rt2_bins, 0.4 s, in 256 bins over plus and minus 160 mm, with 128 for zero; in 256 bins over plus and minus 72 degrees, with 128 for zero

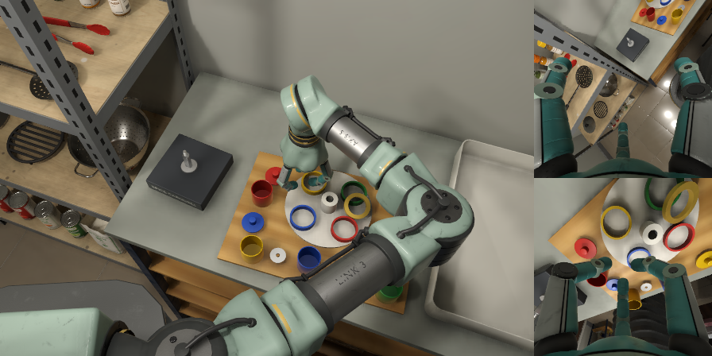R 467 -384 951, -1 0 -100, -99 -11 1, 30, tips 0 -26 144, 19 11 143, -19 11 144. L 374 135 1262, 46 -50 -73, -80 -60 -8, 142, tips 0 82 147, 71 -41 147, -71 -41 147. Base. Camera -30 -307 1784, 52 0 -86, -5 -100 -3

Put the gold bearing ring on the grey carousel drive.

0 128 127 128 128 128 128 220 128 137 126 119 122 125 137 123 125 127 127 128 128 128 128 0 128 128 128 128 128 128 128 128 128 128 128 128
